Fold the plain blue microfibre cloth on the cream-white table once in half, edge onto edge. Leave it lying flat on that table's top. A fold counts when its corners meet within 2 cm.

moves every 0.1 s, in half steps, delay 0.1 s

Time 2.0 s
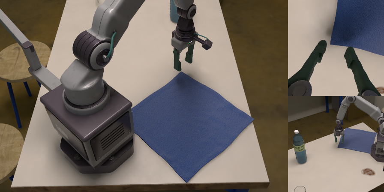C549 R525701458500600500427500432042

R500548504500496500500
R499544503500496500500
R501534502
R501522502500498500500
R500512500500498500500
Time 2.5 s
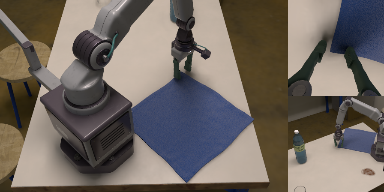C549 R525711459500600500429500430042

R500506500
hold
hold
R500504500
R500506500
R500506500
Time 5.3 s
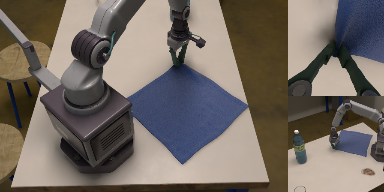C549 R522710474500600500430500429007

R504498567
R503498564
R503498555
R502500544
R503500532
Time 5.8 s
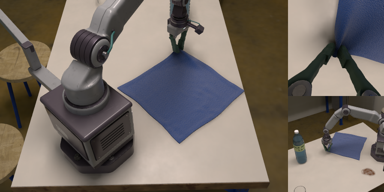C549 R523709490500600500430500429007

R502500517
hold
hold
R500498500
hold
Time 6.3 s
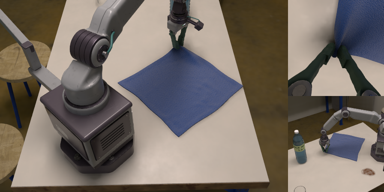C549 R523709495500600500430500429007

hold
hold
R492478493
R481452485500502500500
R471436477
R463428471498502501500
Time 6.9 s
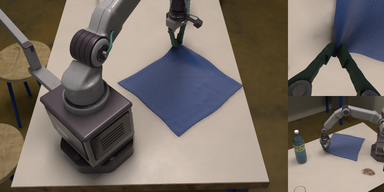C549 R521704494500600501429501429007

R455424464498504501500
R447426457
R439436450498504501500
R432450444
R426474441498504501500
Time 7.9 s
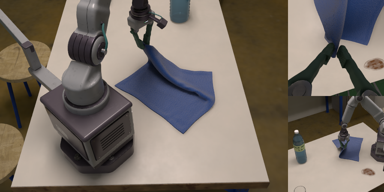C549 R488686467501600500425501434006

R455572464501502502500
R464568473500504500500
R473558478
R480546483
R487534491
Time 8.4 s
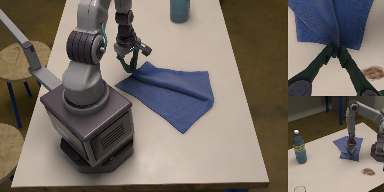C549 R476705457501600500423501436006

R491522496
R496510497
hold
R500500500
hold
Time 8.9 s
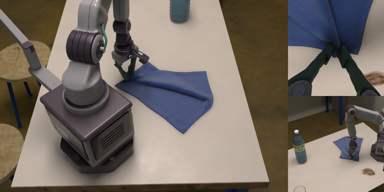C549 R474710456500600500423500436006

R500498500
R499486498
R496474497
R489468492
R484474486
R484502486
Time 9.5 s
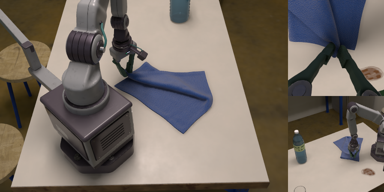C549 R473705455500600500424501436006

R488528490
R494532496
R497524499
hold
R500504500
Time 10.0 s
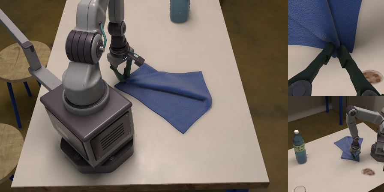C549 R470710453500600500423500436006

hold
hold
R500500500500500500529
hold
hold
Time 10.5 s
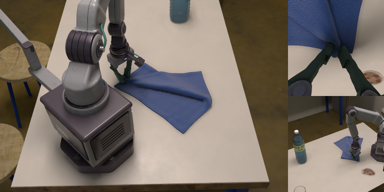C549 R470710453500600500423500436013

hold
hold
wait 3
R486500485
R470500470
R459500462496500502500
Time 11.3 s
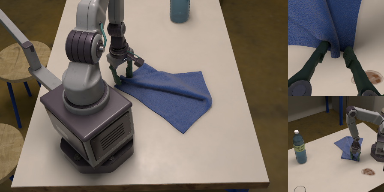C549 R470710452501600500423501436035

R458500461492500502500
R466500468489500501500
R478502478492500502500
R487506488
R496510497502500499500
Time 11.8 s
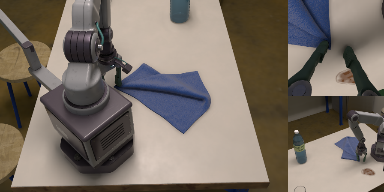C549 R460711442500600494424496436035

hold
hold
hold
R501484497495492503500
R504462498488484504500
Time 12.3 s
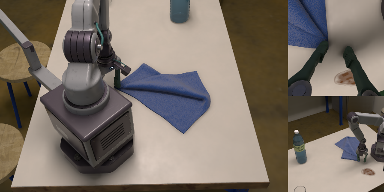C549 R459712442500600495424497436035

R516446501489480505500
R533440504492478506503
R554442509498474505500
R570450514507472505500
R578464517513470503500
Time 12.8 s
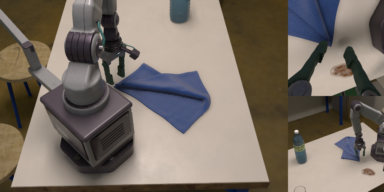C549 R467698443497599488438489422038

R580476518515470499500
R582484522514468497500
R589488525512466496503
R594490527505466497500
R598494527502466499500
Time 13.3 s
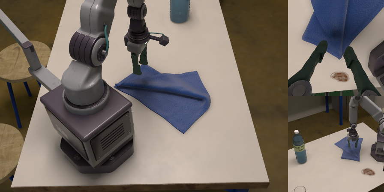C549 R489691448500600499464499407040

R597502525502466499500
R596508522501466497500
R594512522499468498500
R592518523499470498500
R584520521499472498500
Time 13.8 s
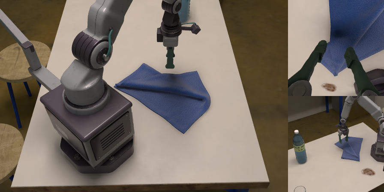C549 R516692455499600500495500400041

R572522518501474497500
R556524514502476499500
R538524508500482500500
R521518505499490498500
R505508502501496497500
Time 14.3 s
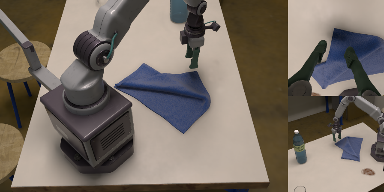C549 R532697459499600500517500401041

R500500500
hold
R500500500
R501512502
R504526503
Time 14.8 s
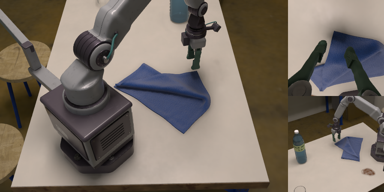C549 R534699459500600500520500402041

R504540503
R503548501500502500500
R503544501
R503536501
R502526499
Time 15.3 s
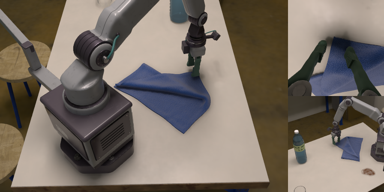C549 R535709460500600500519500402041

R500516500
R500508500
hold
hold
R500504496501500502491
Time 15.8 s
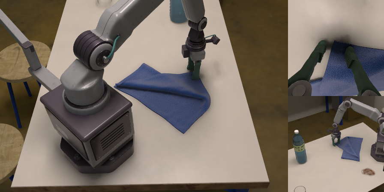C549 R535713460500600500519500402041

R500504491501500502481
R501504488
R502504490502500499490
R502504490500500500490
R502502490500500500492
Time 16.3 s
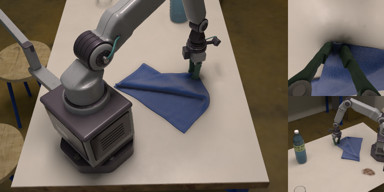C549 R535713458500600500519500402016

R501502488500500500494
R502502490500500500495
R501502493
hold
hold
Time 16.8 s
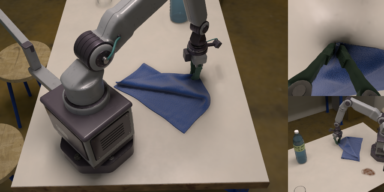C549 R536714455500600500519500402004

hold
R496490491
R495478480500502500500
R493468472500504500500
R492464466500506500500
R492468466500508500500
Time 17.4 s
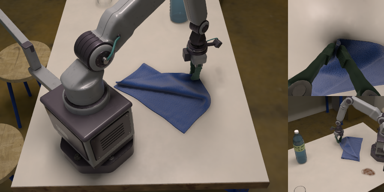C549 R535709451500600500517500401004

R492474470498508501500
R496486482
hold
R500500500
hold
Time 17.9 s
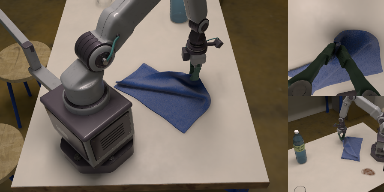C549 R533704445500600500512500401004

hold
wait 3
R495484480500512500500
R490468458500526500500
R488460441500536500500
R484460428500542500500
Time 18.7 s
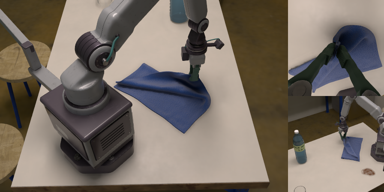C549 R532700441500600500503500400004

R480468416500546500500
R479480408498548501500
R478502406498550501500
R479526412498548501500
R482546428498544501500
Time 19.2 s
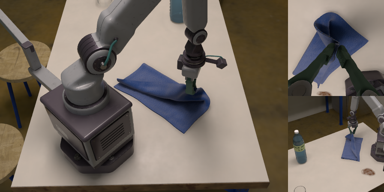C549 R528693420501600500464500407004

R488556445500538500500
R495554462500528500500
R494548474500516500500
R496536484
R498522492498502501500
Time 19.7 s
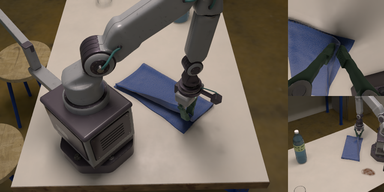C549 R524706404500600500435500424004

R500510496
hold
R500500500
hold
R500500500502500499532
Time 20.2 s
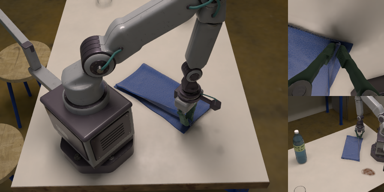C549 R524710402500600500434500425004

hold
hold
hold
hold
hold
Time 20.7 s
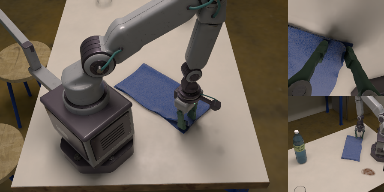C549 R524710402500600500434500425036

R487500488
R475500472
R466500463
R466502463
R471502470
R480504479
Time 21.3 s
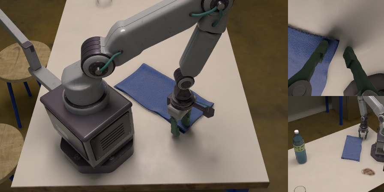C549 R518710395500600501434501425036

R490508489
R496510497
R500506500
hold
hold
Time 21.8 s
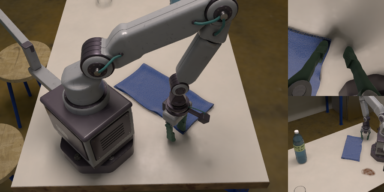C549 R515712392500600500434501425036

R500488500
R500470500498500501507
R501454502498500505500
R504442503499500507526
R507430505499500507500
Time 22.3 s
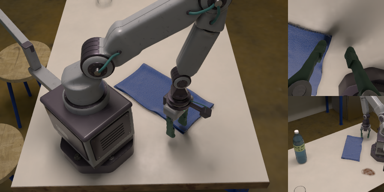C549 R515704392498600500434498425047

R509424509500500504524
R513424513
R517430516499500498507
R517442516501500493500
R513456513501500493500
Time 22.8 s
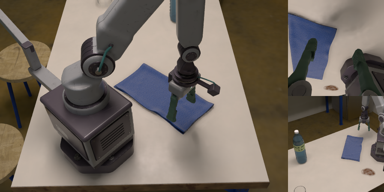C549 R518686395496600499434497425080

R509476509500500496500
R504492504
hold
hold
hold
